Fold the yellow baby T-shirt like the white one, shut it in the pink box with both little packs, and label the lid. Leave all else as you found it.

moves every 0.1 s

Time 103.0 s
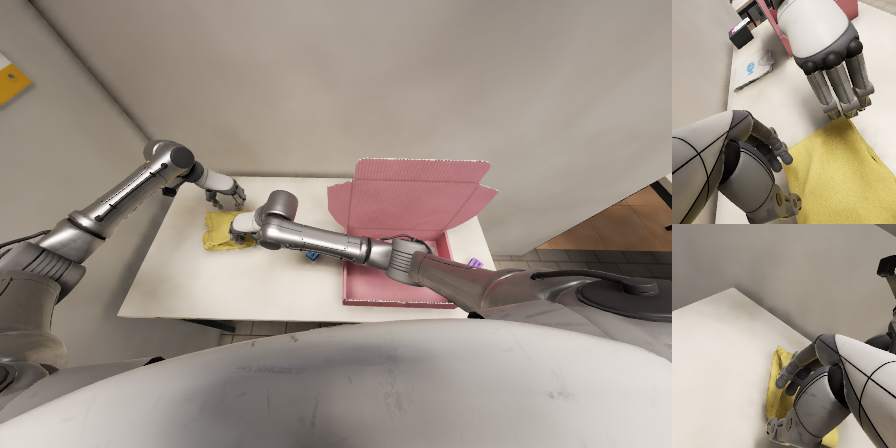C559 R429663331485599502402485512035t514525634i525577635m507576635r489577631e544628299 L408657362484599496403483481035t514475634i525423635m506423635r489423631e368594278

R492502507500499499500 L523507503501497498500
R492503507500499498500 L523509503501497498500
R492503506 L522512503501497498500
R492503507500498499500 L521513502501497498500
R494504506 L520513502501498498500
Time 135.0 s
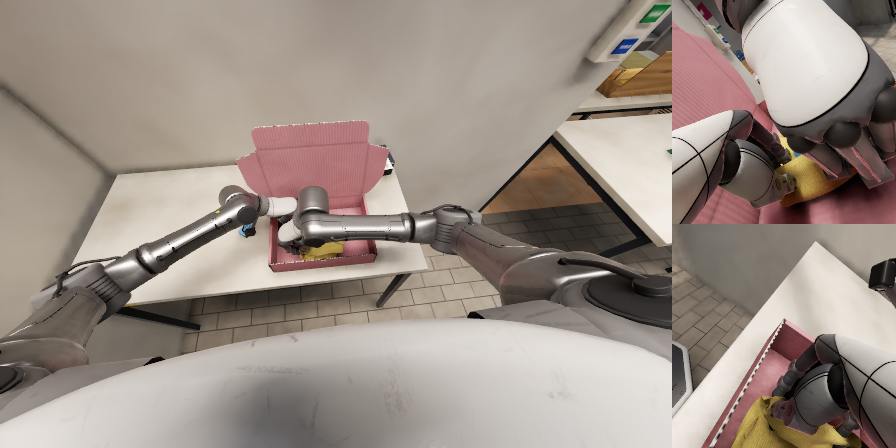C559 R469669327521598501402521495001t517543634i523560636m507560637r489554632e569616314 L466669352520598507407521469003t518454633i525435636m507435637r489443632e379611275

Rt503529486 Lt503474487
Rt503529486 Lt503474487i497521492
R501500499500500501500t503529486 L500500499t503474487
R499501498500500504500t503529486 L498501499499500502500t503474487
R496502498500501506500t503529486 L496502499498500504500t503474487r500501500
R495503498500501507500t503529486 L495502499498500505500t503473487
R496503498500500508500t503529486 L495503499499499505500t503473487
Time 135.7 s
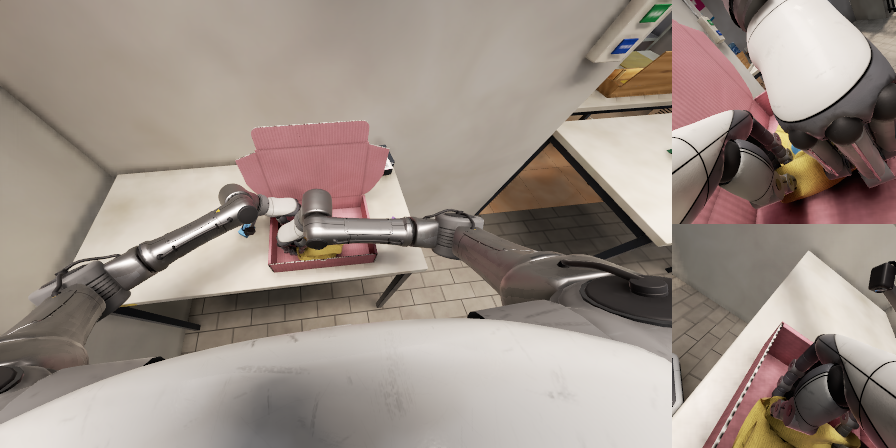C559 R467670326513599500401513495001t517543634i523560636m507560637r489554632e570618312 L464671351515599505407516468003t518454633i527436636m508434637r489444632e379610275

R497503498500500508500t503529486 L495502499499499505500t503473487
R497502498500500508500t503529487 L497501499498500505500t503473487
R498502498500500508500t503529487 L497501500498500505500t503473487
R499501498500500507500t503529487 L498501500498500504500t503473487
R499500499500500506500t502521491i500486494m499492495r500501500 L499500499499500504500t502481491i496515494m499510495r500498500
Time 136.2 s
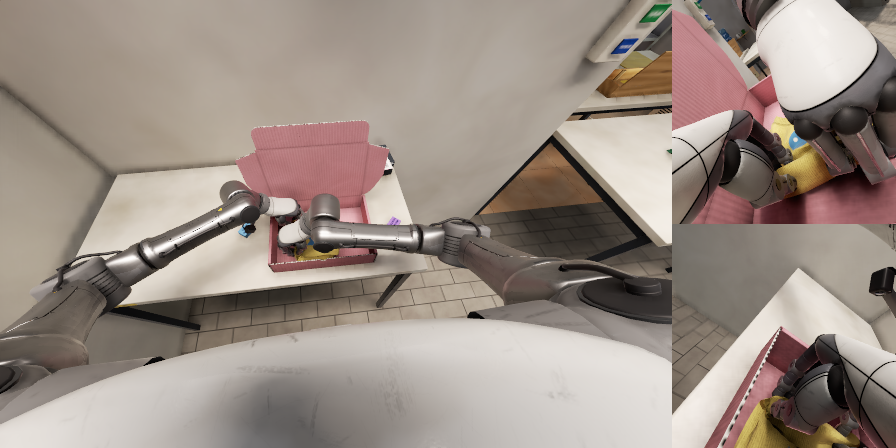C559 R465672326500600500400500495001t517543634i523561636m507560637r489555632e574621308 L461672351507600502406507467003t518455633i527436636m508435637r489444632e379609277

R499500499500500506500t501509497i501493497m499496497r500504500 L499499499499500504500t500494498i497508497m499507497r500496500
R500500498500500505500t499495500i501502499m499503498r500508500 L499499499499500503500t499507500i498499499m499500498r500492499
R500500498499500505500t499497501i499500500m499499499r500505499 L499499500499500503500t499505501i499502500m499503499r500495500
R500500499499500505500t499494501i499504500m500502499r500507499 L500499500499500503500t499507501i500498500m499499499r500493500
R500500500500500505500t499492500i500507500m500506499r500508499 L500499500499500504500t499509500i500494499m499495499r500492500
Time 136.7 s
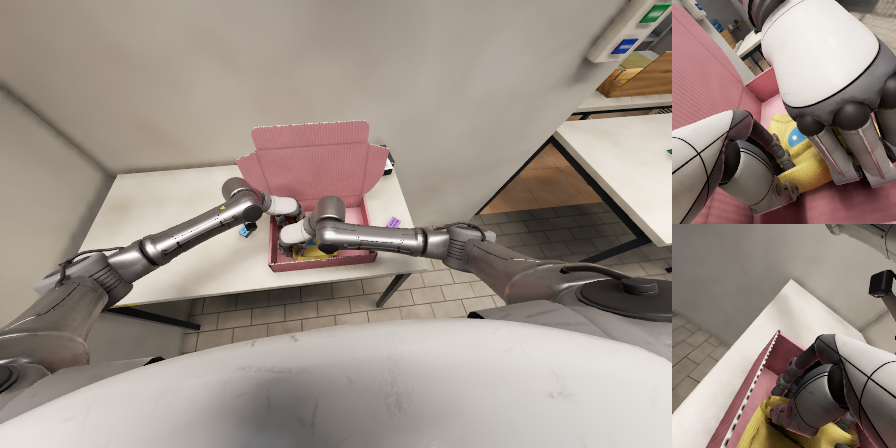C559 R464672326491600499401491495009t516538635i524563635m506563635r489564631e577622305 L461672351502600500406501467013t516464635i525436636m506435635r489435631e380608279

R500499499500501504500t498488500i500510500m500511499r500509500 L500499499499500504500t498512499i500489499m500490499r500491500
R499498499500501504500t498487499m500508500r500507500 L499499498499500503500m500490500
R499498499500500504500t498490499m500504501 L499498498499500503500t500502500i500496501m500496501
R499497499500500504500 L499497499499500503500r500499500
R499496499500500503500 L499496500499500503500i500502500m500502500
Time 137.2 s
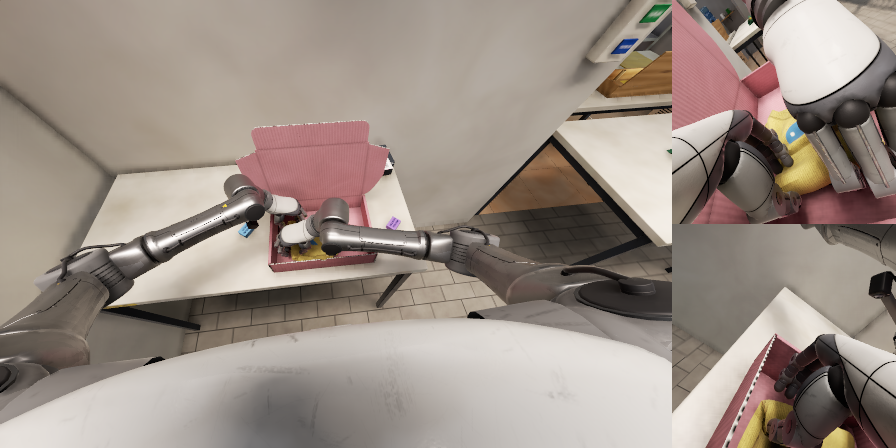C559 R463671326485599499401485495032t514524633i525572636m506572635r489573631e579623303 L460671351496600498406496467030t515473634i525427636m506426635r489428631e380607281

R500496499500500503500t500501501 L499495500499500503500t500498500
R500494499t501504501 L500493499
R500491499t501505501 L500491499
R499487498 L500487499
R499484498t500502500 L500484499
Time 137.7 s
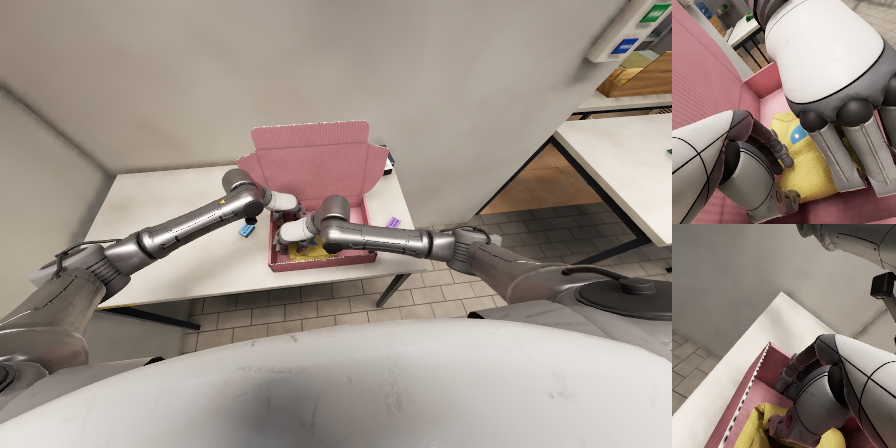C559 R463667325482598499402482495028t515528634i525572636m506572635r489573631e580623304 L459666351494600498406493467027t515471634i525428635m506428635r489428631e379605282

R500480499 L500480498
R500477500 L500477499
R500475500 L500475499
R500476499 L500475499
R501483499 L501483499
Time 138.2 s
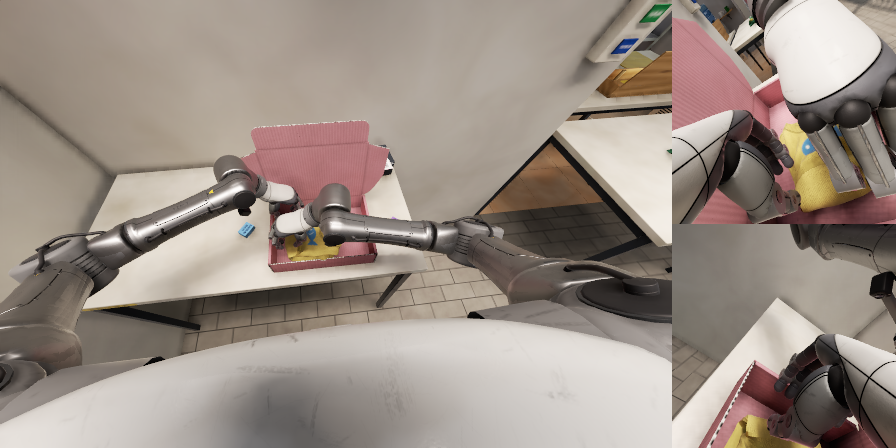C559 R462655325482598499402482495027t515529634i525572636m506572635r489573631e580620307 L459655351494600498406493467027t515471634i525428635m506428635r489428631e376600284

hold
hold
hold
hold
R515496503500503499500t500499500i500502500m500502500r500502500 L491495496501497500500t500502500i500498500m500498500r500497500
R530493507500506498500t499495500i500506500m500505500r500505500 L481492493501493499500t499506500i500494500m500494500r500494500
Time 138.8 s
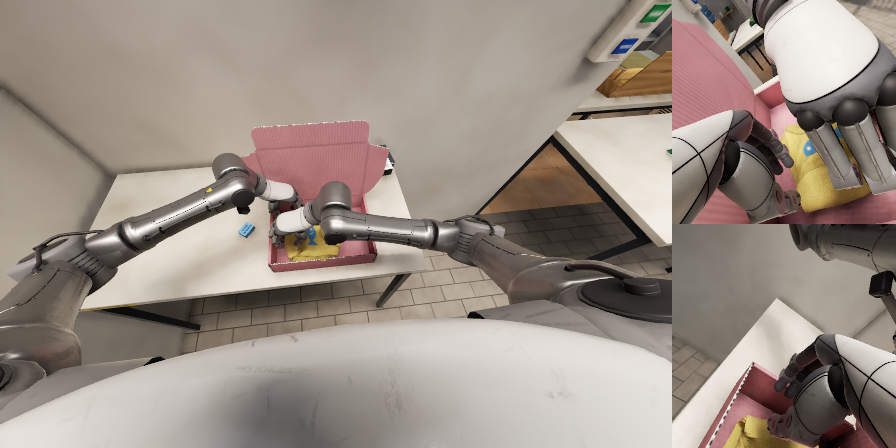C559 R464654326483599499402483497028t515529634i525572636m506573635r489573631e582619307 L458654351494600498406493466028t515471634i525428635m506427635r489427631e375599283

R538492509500507497500t499492500i500509500m500508500r500508500 L476491491501492498500t499509500i500491500m500491500r500491500
R537492509500507497500t498490500i500510500m500510500r500510500e527494493 L477492491501492498500t498510500i500489500m500490500r500490500
R537493510499508497500t498489500i500511500m500511500r500511500 L478493493501491499500t498511500i500489500m500489500r500489500
R537494511499508496500m500508500r500508500 L479494495501491499500t498511500i500489500m500489500r500489500
R537495511500508496500 L479496495500492499500t498511499i500489500m500489500r500489500
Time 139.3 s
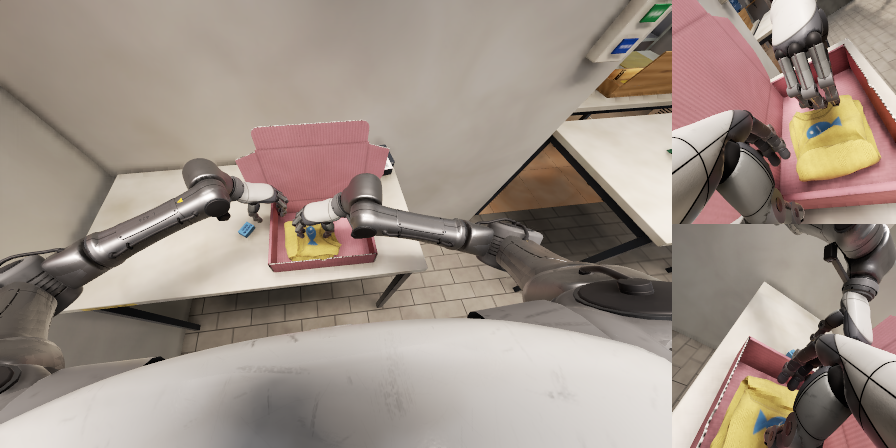C559 R484650332488599501401488511056t513515634i525587636m507587635r488587631e597615303 L445650347497600499413497451058t513486634i525412635m506412635r489411631e366597272

R537496511500507497500 L480497495501492498500t499508499i500492500m500492500r500492500
R536497511500507497500 L482498496501492498500t499505500r500495500
R536498512500508497500 L483498496501491499500
R537499512499508497500 L484499497501491500500i500499500
R538500513499508497500 L484500497500491500500
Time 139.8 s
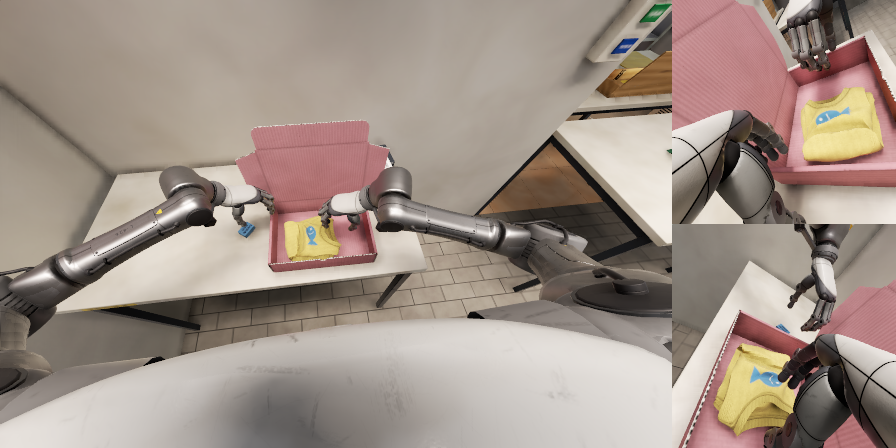C559 R501649338493600502403492523058t512514634i525588636m507588635r488589631e611609298 L436649346500600500420500440074t511495634i525404635m506404635r489403631e361596263

R538500513499508498500 L484502498500491500500
R537500514500509498500 L485502500500491500500
R537500514500509498500 L485504500500491500500
R537501514499509498500 L486505501500491501500
R537501514499508498500 L486506502500491501500
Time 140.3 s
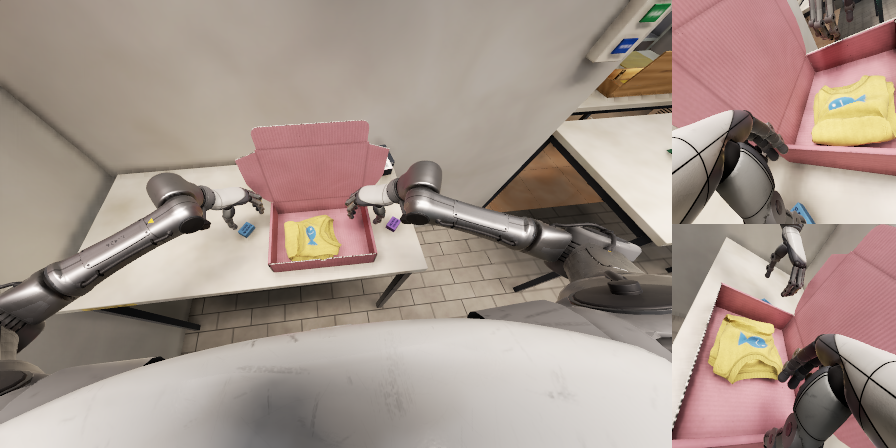C559 R523650346496600501408496539058t512514634i525588636m507588635r488589631e623602292 L427651346500600500432500426075t511495634i525404635m506404635r489403631e359597257

R536501514499508498500 L487506503500491500500
R535501513500509498500 L487508503500492500500
R534503512500509498500 L487509504501492500500
R532508511500507498500 L488510505501491501500
R531514510500506499500 L489511505500491501500
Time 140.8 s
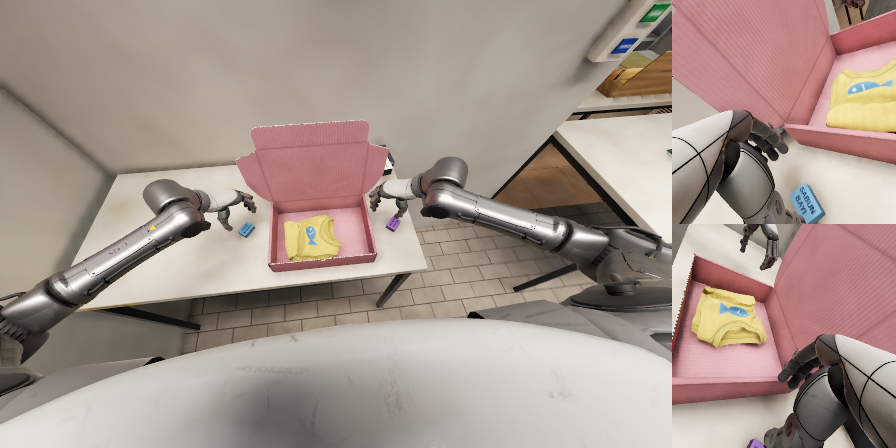C559 R541652353500600500415500552058t512514634i525588636m507588635r488589631e631596286 L420656349500600500445500417075t511495634i525404635m506404635r489403631e361601253

R530521509500506499500 L490512506500491500500
R527525507500506500500 L491512506501492500500
R517518504 L495508503501494500500
hold
L499499499500500501500
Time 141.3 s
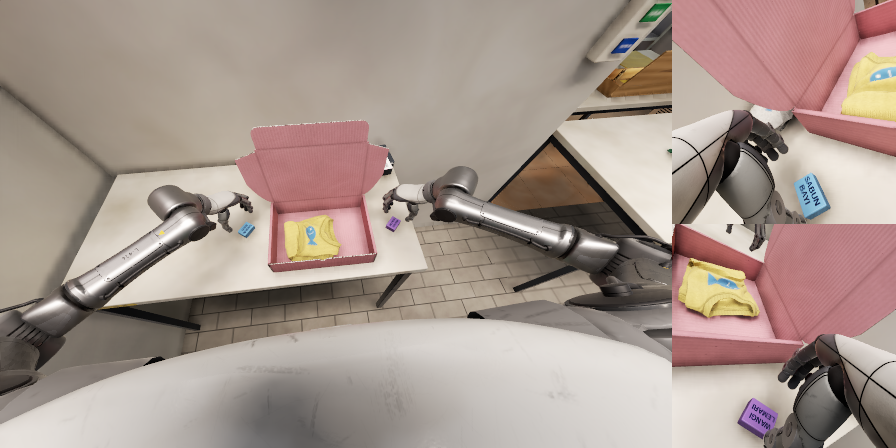C559 R551661356499600500419500558058t512514634i525588636m507588635r488589631e633596281 L417660351500600500455500411075t511495634i525404635m506404635r489403631e363605251

hold
hold
hold
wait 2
R499499500
hold
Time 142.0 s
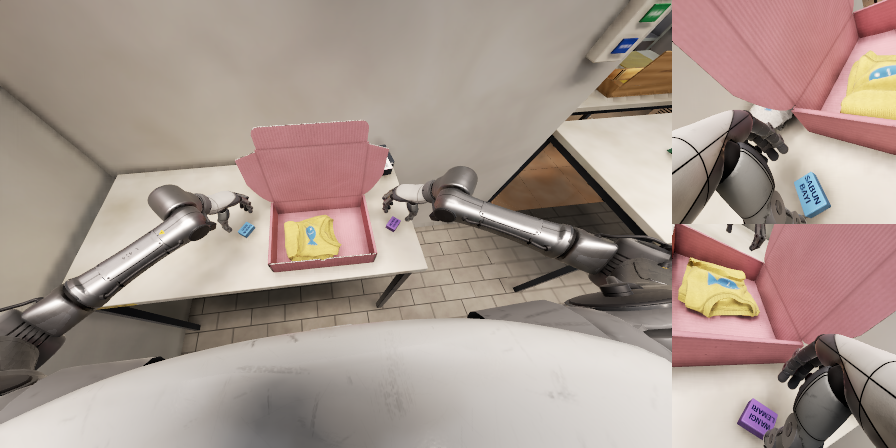C559 R551661357500600500419500558058t512514634i525588636m507588635r488589631e633596281 L417660351499600500454499411075t511495634i525404635m506404635r489403631e363605252

hold
hold
R500505498t500503500r500497500 L500505499t500498500i500504500m500503500r500503500
R501511498t501508500i500497500m500498500 L500511499t501496500m500504500r500504500
R501515499t500502500i500499500r500499500 L501515499
R500514499t500502500i500499500m500499500r500499500 L501515499i500502500m500501500
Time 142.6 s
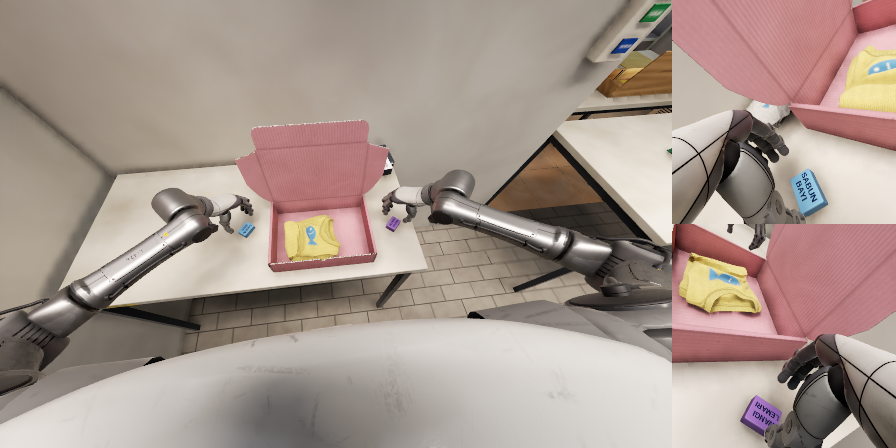C559 R551664356500600500419500558053t513518634i525587636m507587635r488586631e632598281 L417664351499600500454499411069t512492634i525407635m506407635r489406631e364607252

R500515499t500497500i500499500m500499500 L500515499t500490500i500507500m500503500
R500514499 L500514499t500499500i500501500m500501500
R501514499 L500514499501501499500i500498500m501500500
R501514499501501499500 L501515499m500499500
R501515499 L500515499m500499500
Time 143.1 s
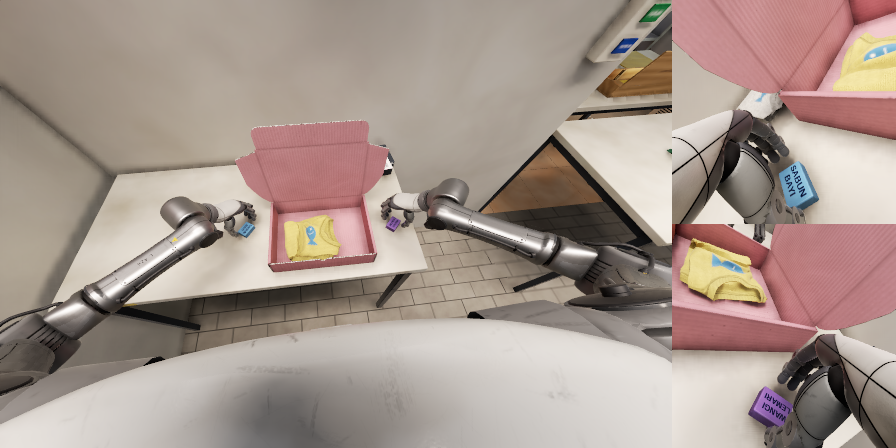C559 R551672357500600500419500559054t513516634i525586636m506586635r489586631e630602280 L417673351500600500453500411065t512489634i525408635m507408635r489407631e367610251

R500514499 L500513499
R500508499500500500500 L500508499
hold
hold
hold
Rt501504500i500496500m500496500r500497500 Lt500497500i500504500m500503500r500503500
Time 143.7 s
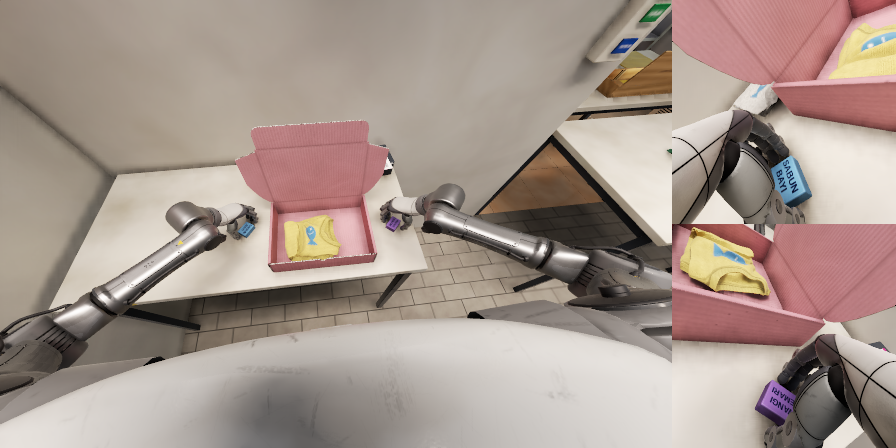C559 R551676356501600500419500559053t513516634i525586636m506586635r489586631e628604279 L417676351500600500453500411066t512490634i525408635m506408635r489407631e368612250

Rt501507500i500493500m500493500r500493500 Lt501494500i500507500m500507500r500507500
Rt502510500i500490500m500490500r500490500 Lt502491500i500510500m500510500r500510500
Rt502511500i500489500m500489500r500489500 Lt502489500i500511500m500511500r500511500
Rt502511500i500489500m500489500r500489500 Lt502490500i500511500m500511500r500511500
Rt500499500i500499500m500498500r500495500 Lt500501500i501500500m500501500r500505500
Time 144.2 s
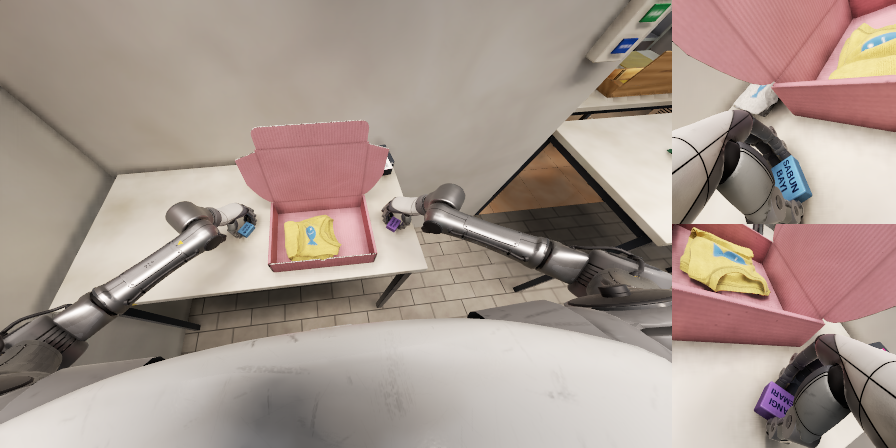C559 R551676357500600500419500559032t514525635i525573636m507573636r488573632e628604279 L417676351500600500453500411046t513482635i525420636m506419636r489422631e368612250

Rt500505498i500498499m500500499r500499500 Lt500496499i500501499r500502500
Rt501511497i500496498m500500498r500498499 Lt501490498i499503499m500500499
Rt502516496i499494498m500498498 Lt501486498i499506499m500503499
Rt501514497m500497499r500498499 Lt501488498m500504499
Rt501514497i499493498m500496499 Lt501488498i499509499m500506499r500502500
